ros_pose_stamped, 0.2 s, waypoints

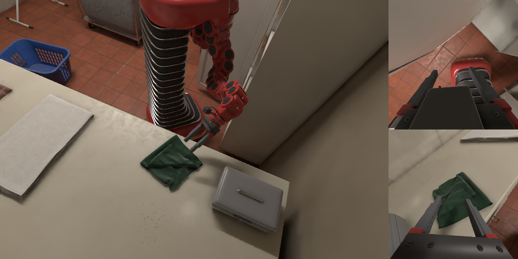R -232 -688 987, -81 -19 -55, 4 92 -38, 60. L 407 168 697, 0 0 -100, 0 -100 0, 80. Camera -451 -1032 1750, 29 45 -84, 92 -38 12
right_pose: {position: {x: -0.2318, y: -0.6885, z: 0.9868}, orientation: {x: -0.106, y: -0.873, z: 0.166, w: 0.446}}
right_gripper: {position: 0.0602}
left_pose: {position: {x: 0.4069, y: 0.1684, z: 0.6970}, orientation: {x: -1.000, y: 0.000, z: 0.001, w: 0.001}}
left_gripper: {position: 0.0800}

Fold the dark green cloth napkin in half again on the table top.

right_pose: {position: {x: -0.2643, y: -0.6631, z: 0.9771}, orientation: {x: -0.034, y: -0.886, z: 0.075, w: 0.456}}
left_pose: {position: {x: 0.4069, y: 0.1682, z: 0.6971}, orientation: {x: -1.000, y: 0.000, z: 0.001, w: 0.001}}
